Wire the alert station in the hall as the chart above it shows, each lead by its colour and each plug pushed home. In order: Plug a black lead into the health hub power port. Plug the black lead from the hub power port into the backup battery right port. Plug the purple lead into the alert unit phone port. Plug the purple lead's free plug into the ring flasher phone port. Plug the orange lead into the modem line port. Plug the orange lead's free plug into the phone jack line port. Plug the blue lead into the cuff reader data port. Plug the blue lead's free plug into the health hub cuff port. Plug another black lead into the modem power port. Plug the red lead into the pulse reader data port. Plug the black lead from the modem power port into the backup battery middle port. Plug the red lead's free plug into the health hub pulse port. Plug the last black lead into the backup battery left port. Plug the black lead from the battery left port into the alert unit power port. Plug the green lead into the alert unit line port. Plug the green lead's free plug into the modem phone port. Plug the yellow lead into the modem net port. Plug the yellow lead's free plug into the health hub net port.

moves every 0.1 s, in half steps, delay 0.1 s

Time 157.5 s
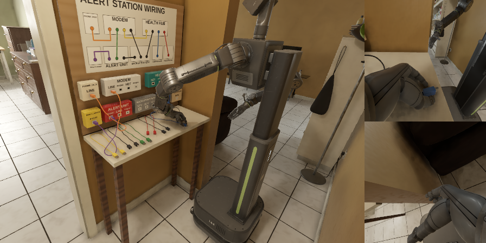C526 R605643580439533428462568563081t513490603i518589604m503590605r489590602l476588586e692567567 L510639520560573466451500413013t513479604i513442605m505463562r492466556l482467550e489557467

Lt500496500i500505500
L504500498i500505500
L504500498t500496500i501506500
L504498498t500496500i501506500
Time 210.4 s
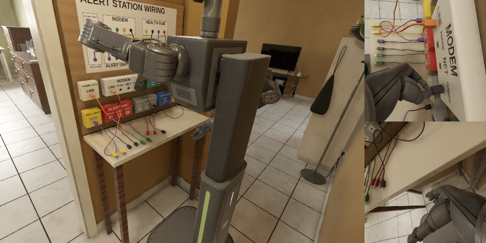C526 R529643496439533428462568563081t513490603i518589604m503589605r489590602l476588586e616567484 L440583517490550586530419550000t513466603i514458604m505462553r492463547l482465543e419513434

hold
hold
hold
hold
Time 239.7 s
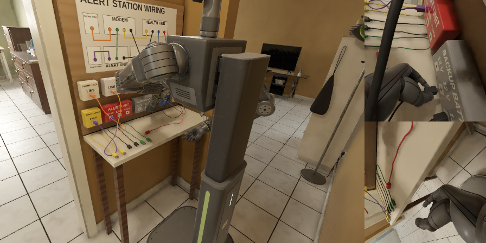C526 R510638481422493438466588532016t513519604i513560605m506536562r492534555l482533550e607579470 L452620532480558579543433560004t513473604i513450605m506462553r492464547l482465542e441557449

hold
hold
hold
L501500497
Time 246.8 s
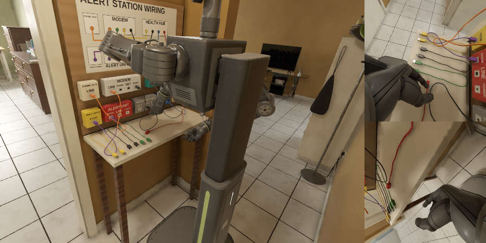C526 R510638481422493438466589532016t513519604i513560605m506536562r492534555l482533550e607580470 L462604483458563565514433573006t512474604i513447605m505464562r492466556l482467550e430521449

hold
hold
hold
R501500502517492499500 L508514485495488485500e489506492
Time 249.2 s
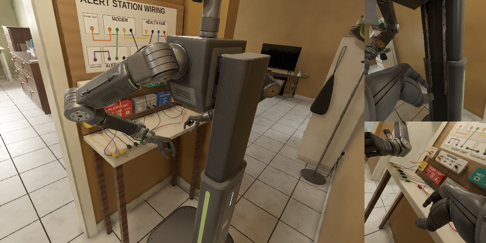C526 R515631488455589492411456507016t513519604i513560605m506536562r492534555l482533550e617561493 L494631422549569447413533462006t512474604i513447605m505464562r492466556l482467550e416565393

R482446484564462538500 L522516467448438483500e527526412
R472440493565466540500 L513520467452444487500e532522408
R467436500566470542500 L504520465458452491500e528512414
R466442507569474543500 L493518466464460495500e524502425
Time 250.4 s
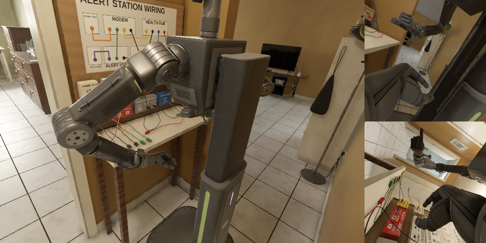C526 R501608489407517532465480409016t513519604i513560605m506536562r492534555l482533550e612564501 L497635411587534464459508409006t512474604i513447605m505464562r492466556l482467550e425569365

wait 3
L500500500
L501500502
hold
hold
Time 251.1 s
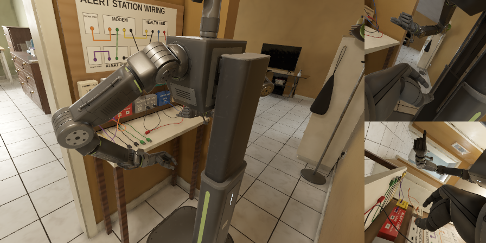C526 R501608488406516531466482408016t513519604i513560605m506536562r492534555l482533550e612564501 L497635411587534464459508409006t512474604i513447605m505464562r492466556l482467550e425569365

hold
R493500499528494509500 L502500499
R486500498557488518500
R479502499575484524500
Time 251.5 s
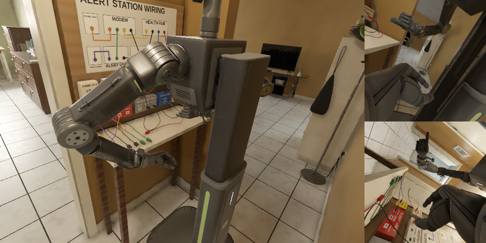C526 R500608488405510531468490406016t513519604i513560605m506536562r492534555l482533550e611564501 L497635411587534464459508409006t512474604i513447605m505464562r492466556l482467550e425569365

R478502499580482524500
R478502499580482524500
R478502499580482524500
R476502500580482524500
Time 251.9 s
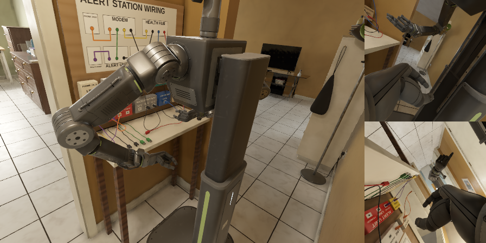C526 R496608488403481518477533408016t513519604i513560605m506536562r492534555l482533550e608568501 L497635412587534464459508409006t512474604i513447605m505464562r492466556l482467550e425569365

R474502501580482524500
R474502501579482523500
R474502501579484523500
R472502502580482524500
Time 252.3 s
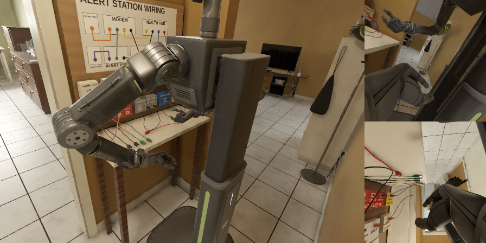C526 R491608487408463492477570432016t513519604i513560605m506536562r492534555l482533550e604572503 L497635412587534464459508409006t512474604i513447605m505464562r492466556l482467550e425569365

R472502502578482525500
R472502502578482525500
R470502503578482525500
R469502504580480524500e470506530
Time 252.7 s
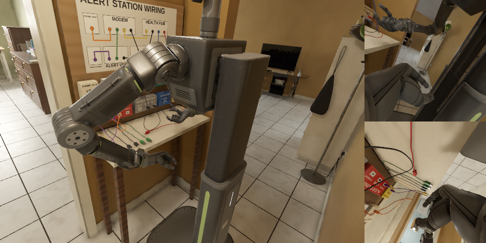C526 R486608487417459462469590471016t513519604i513560605m506536562r492534555l482533550e600575506 L497635412587534464459508409006t512474604i513447605m505464562r492466556l482467550e425569365

R469500504580480524500e469504532
R469500504578480525500e468502531
R468500502578482525500e468504526
R466502503578482525500
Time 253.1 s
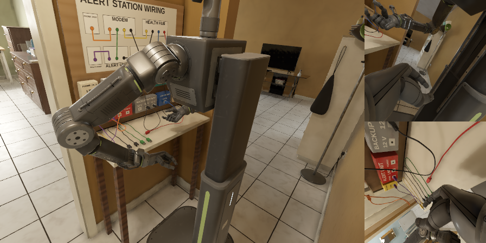C526 R480609486430472434454588512016t513519604i513560605m506536562r492534555l482533550e594577510 L497635412587534464459508409006t512474604i513447605m505464562r492466556l482467550e425569365

R464502504578480525500
R466512503579480523500
R469522504580480520500
R472536502581480517500
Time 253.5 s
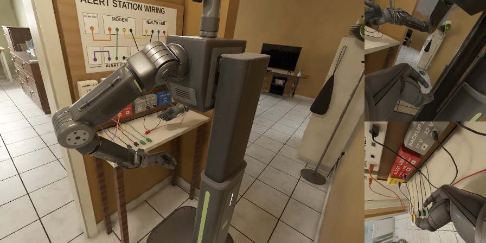C526 R474611486442499419438565544016t513519604i513560605m506536562r492534555l482533550e587578514 L497635412587534464459508409006t512474604i513447605m505464562r492466556l482467550e425569365

R473546504580478515500
R472550502578478512500
R472548502578480510500
R472544502572482508500
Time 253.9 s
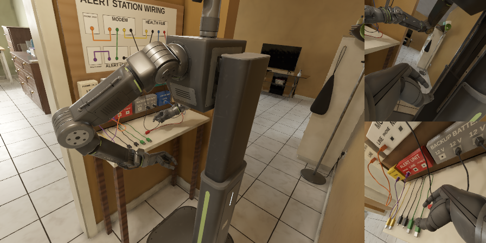C526 R469621487452535420425531559016t513519604i513560605m506536562r492534555l482533550e581582514 L497635412587534464459508409006t512474604i513447605m505464562r492466556l482467550e425569365

R475540503564484505500
R481532502553486504500
R486524502541490503500
R492514502525494502500 L502500499
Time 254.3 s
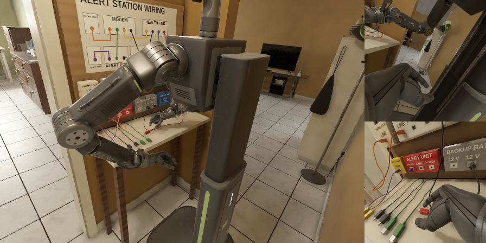C526 R464629488457562434418505558016t513519604i513560605m506536562r492534555l482533550e576587510 L497635411587534464459508409006t512474604i513447605m505464562r492466556l482467550e425569365

hold
hold
hold
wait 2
R476516500505504496500
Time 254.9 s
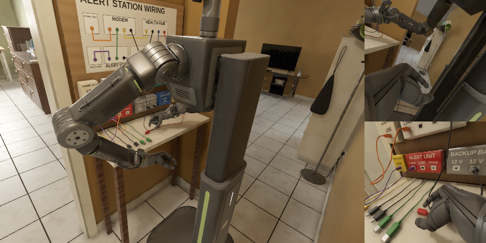C526 R463630488458566438417500556016t513519604i513560605m506536562r492534555l482533550e575588508 L497635411587534464459508409006t512474604i513447605m505464562r492466556l482467550e425569365

R453534502510506493500
R457540502508506494500
R481534502
R499524503502502499500
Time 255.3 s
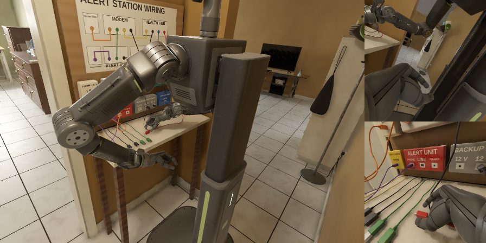C526 R457635489458570442419500558016t513519604i513560605m506536562r492534555l482533550e569592504 L497635411587534464459508409006t512474604i513447605m505464562r492466556l482467550e425569365

R504516500t500503500i500497500
R502508499t500505500i500495500
R501504497
R499502498t500504500i500495500
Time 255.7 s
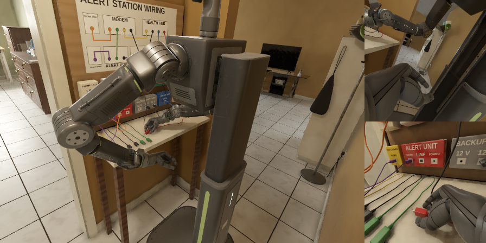C526 R457639489458570443419500559013t513521604i513557605m506536562r492534555l482533550e568593503 L497635411587534464459508409006t512474604i513447605m505464562r492466556l482467550e425569365

Rt500504500i500495500
R501500497t500504500i500495500
R501498497t500504500i501495500
R501496497t500504500i501495500
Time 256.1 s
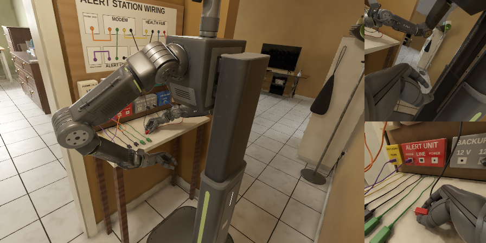C526 R457639489458571443419500559005t513526604i513551606m506536562r492534555l482533550e567593503 L497635411587534464459508409006t512474604i513447605m505464562r492466556l482467550e425569365

R499492498t500502499i501497499
R501484497t500509497i501490496m500500499r500500499l501500499
R502474499t501516495i502484494m500500497r500500497l501500498
R503464501t502518494i503483493
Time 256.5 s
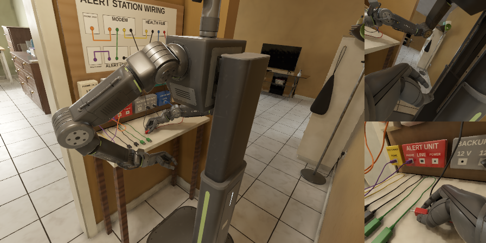C526 R456638488458571443419500559003t513527604i513549605m506536562r492534555l482533550e567593503 L497635411587534464459508409006t512474604i513447605m505464562r492466556l482467550e425569365

R503458501m500500497l500500498
R503470501m500500497r500500498l500500498
Rr500500498
Rm500500497r500500498l501500498
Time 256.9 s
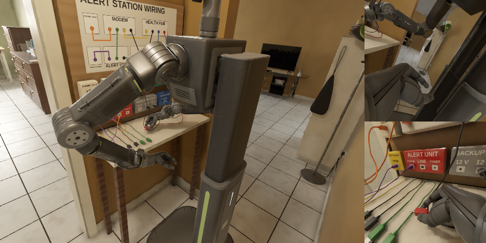C526 R457632488458571443419500559001t512529604i516548605m506536558r492534552l482533547e568593504 L497635411587534464459508409006t512474604i513447605m505464562r492466556l482467550e425569365

R502498499
Rm500500497r500500498l500500498
R504498500
R523486502485502496500t502516495i500484494m500501498r500500498
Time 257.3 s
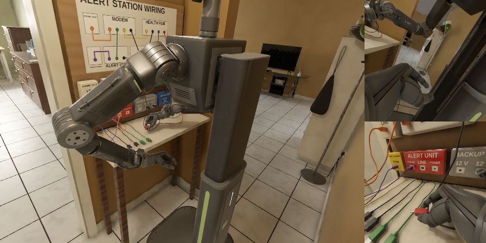C526 R456631489458571443419500559001t512529604i516548605m506536555r492534550l483533545e569593504 L497635411587534464459508409006t512474604i513447605m505464562r492466556l482467550e425569365

R549468506466506489500
R579444509447510481500e564456543
R601426508434512471500t503515495i503485494r499501499l500501499
R611410516428514465500
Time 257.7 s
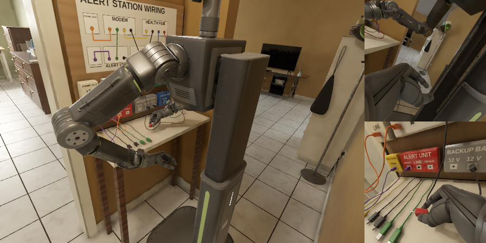C526 R464626489460562433422515561002t511528605i513549606m506537553r492534548l482533544e575588508 L497635411587534464459508409006t512474604i513447605m505464562r492466556l482467550e425569365

R613402529429516458500
R608402551439522454500i501485494r500501499l500501499
R599404575449526449500
R593404589461532445500
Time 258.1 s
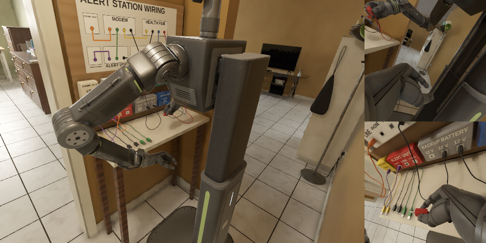C526 R484609495464540416438558554002t511528605i514548606m506537553r491535547l482534543e590571520 L497635411587534464459508409006t512474604i513447605m505464562r492466556l482467550e425569365

R587402596471536443500
R583402598481542440500
R580404600489546439500
R578414605501554440500e495270504
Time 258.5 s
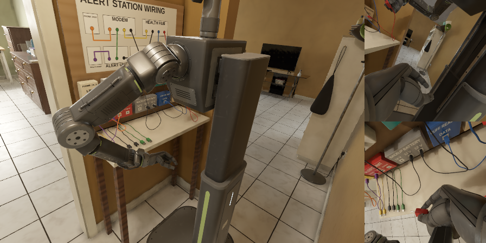C526 R500592512457537418476583550002t511528605i513548606m506537553r492535547l482535542e598539531 L498635412587534464459508409006t512474604i513447605m505464562r492466556l482467550e425569365

R577422612509562443500e482294480
R578436614517570448500e485336463
R575450613523574454500e479370459
R556462602526574466500e469396468
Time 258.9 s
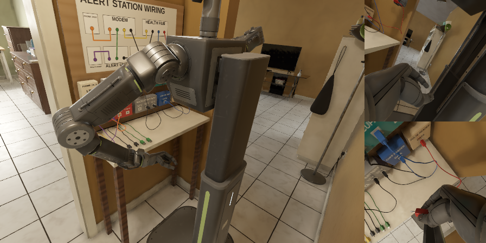C526 R513578533446557438526581552002t511528605i513548606m506537553r492535547l482535542e596502529 L497635412587534464459508409006t512474604i513447605m505464562r492466556l482467550e425569365

R531470589529574477500
R494480578534566493500
R463490568537554505500
R439498568543536515500
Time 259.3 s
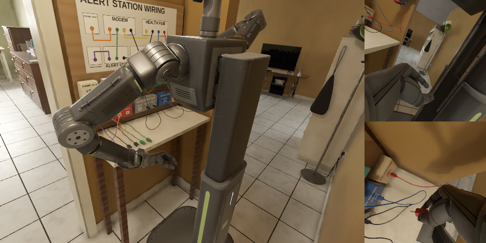C526 R519573552437574477561566544002t511528605i513548606m506537553r492535547l482535542e590485525 L498635412587534464459508409006t512474604i513447605m505464562r492466556l482467550e425569366

R425504571547518520500
R430528562538504520500
R442556547525496515500
R452556540511496510500
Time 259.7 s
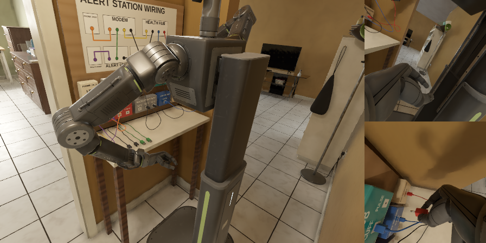C526 R506575565428569505562560551002t511528605i513548606m506537553r492535547l482535542e578484531 L497635412587534464459508409006t512474604i513447605m505464562r492466556l482467550e425569365

R454536539508498507500
R464512528
R479502512
hold
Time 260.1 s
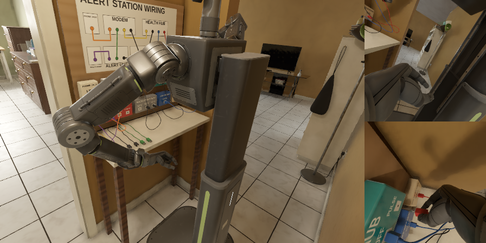C526 R497583572425566507558560555002t511528605i513548606m506537553r492535547l482535542e570492538 L498635412587534464459508409006t512474604i513447605m505464562r492466556l482467550e425569365

hold
hold
hold
hold
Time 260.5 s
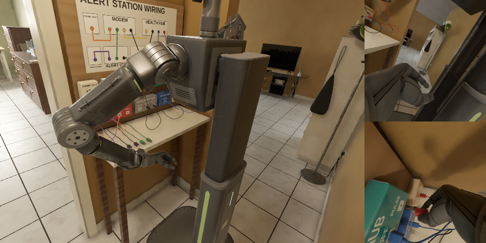C526 R497583572425565508558560556002t511528605i513548606m506537553r492535547l482535542e570492538 L498635411587534464459508409006t512474604i513447605m505464562r492466556l482467550e425569365

hold
R491496509501512502500e479496503
R482496517501522502500
R481496520503520501500
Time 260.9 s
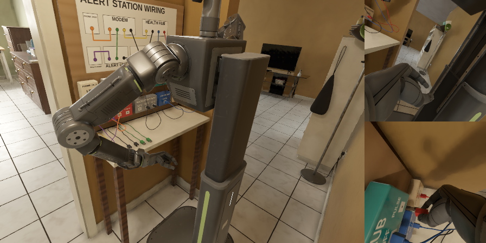C526 R496582574425565511559560554002t511528605i513548606m506537553r492535547l482535542e569492538 L498635412587534464459508409006t512474604i513447605m505464562r492466556l482467550e425569365

R484496514
R493496508
R498498501500500500500
hold
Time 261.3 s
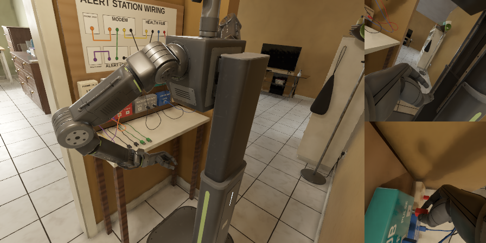C526 R493582577426565517563560550002t511528605i513548606m506537553r492535547l482535542e564492539 L497635412587534464459508409006t512474604i513447605m505464562r492466556l482467550e425569365

hold
hold
hold
hold
R502500499
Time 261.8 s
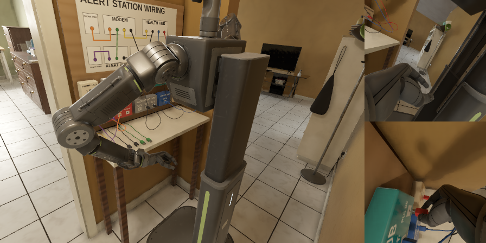C526 R493582577426565516563560550002t511528605i513548606m506537553r492535547l482535542e564492539 L497635412587534464459508409006t512474604i513447605m505464562r492466556l482467550e425569365

R501500502
R497500504
R495498504
R494498505499504498500
R493496503496506497500
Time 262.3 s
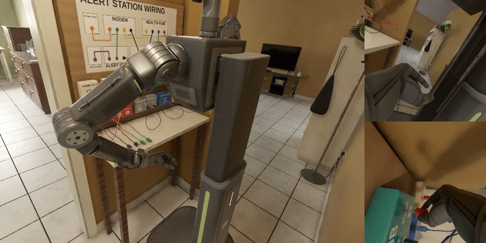C526 R492583577426565516563560550002t511528605i513548606m506537553r492535547l482535542e563492539 L497635412587534464459508409006t512474604i513447605m505464562r492466556l482467550e425569365

hold
hold
hold
hold
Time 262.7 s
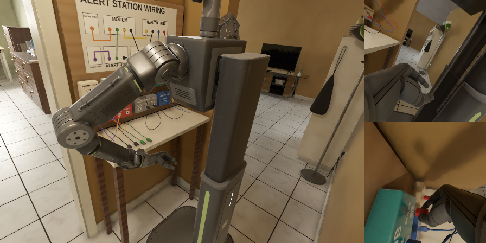C526 R491582578427566517565560547002t510529604i513548606m506537553r492535547l482535542e561491539 L498635411587534464459508409006t512474604i513447605m505464562r492466556l482467550e425569365

hold
R492498506498504496500t503517494i503482493r500501500
R485496509496508495500t504522491i504478490
R481496511495508494500t505522491
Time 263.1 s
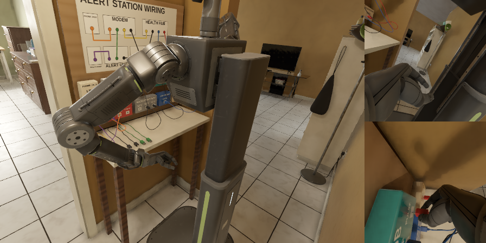C526 R491582578427567518566559546002t510529604i514548606m506537553r492536547l482535542e560491539 L498635411587534464459508409006t512474604i513447605m505464562r492466556l482467550e425569365

R480494509495508494500t507521492i500478489e476506505
R480496509496506495500t510520492e483512506
R482496508496506497500e490514507
Rt511520492
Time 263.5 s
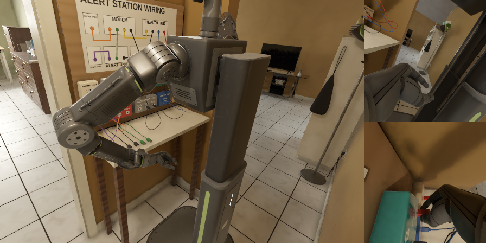C526 R489582580431570519571558541000t506531603i515549606m506537553r492536547l482535542e556492540 L498635411587534464459508409006t512474604i513447605m505464562r492466556l482467550e425569365

hold
R490498502
Rt512519492
hold
Rt510514495i502482492 L494500501501500502500t500504500i500497500
R496498500t503505499i500494498 L470494512504504509500t500507500i499493500
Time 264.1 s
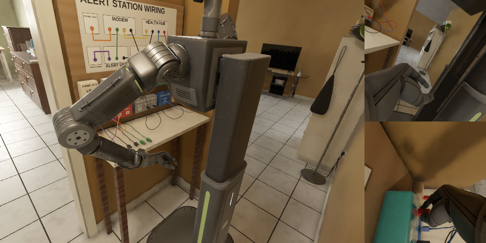C526 R489582580432571519572558539000t507532603i515549606m506537553r492536547l482535542e555493540 L498635411587534464459508409006t512474604i513447605m505464562r492466556l482467550e425569365

R498498496t500499500i499500500 L440486524508510516500
R500498496t500498500i499500500 L409478536510514526500i500496500
Rt500498500i500501500 L389472541513516532500
R505496496t500497500 L377466544514516535500e460438514
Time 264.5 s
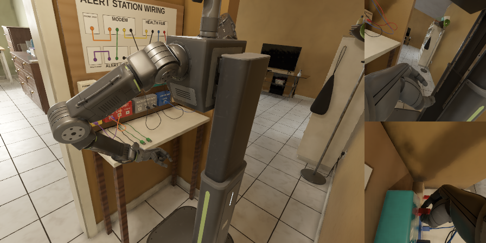C526 R488582580432571519572558539002t506530603i514552607m506537553r492536547l482535542e556492540 L488634415581543461454507412015t512480604i512441605m505464562r492466556l482467550e421565366

R508492494t501494500i500504499m500500501r500499501l500500501 L373466544516518534500e464442517
R514488491t503490501i499509498m500499505 L372470551513516533500e469454528
R518482492t505492501i499509498m500500505r500498505l500499503 L373478559511516528500e475470541
R524476491i499504500m500500505r500499504l501498505 L380486569509510524500e479484554
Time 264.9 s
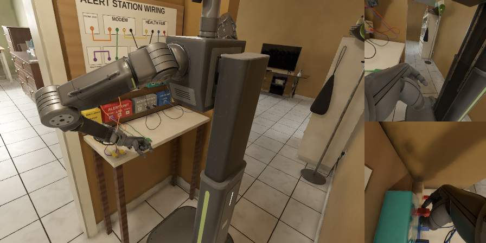C526 R489581579432571519571558539010t508524603i514556606m506537554r492535548l481535543e558492540 L464628423565563458444504417016t512481604i513441605m505464562r492466556l482467550e415554369

R531472490m500500505 L391494578509506520500e484496560
R538466487t502499500i500498500r500500502l500500503 L407500579507502514500e489506567
R544460481l500500501 L421506572504500509500e493512570
R560460468497502499500i500499500m500500501r500500502l500500501 L438512560
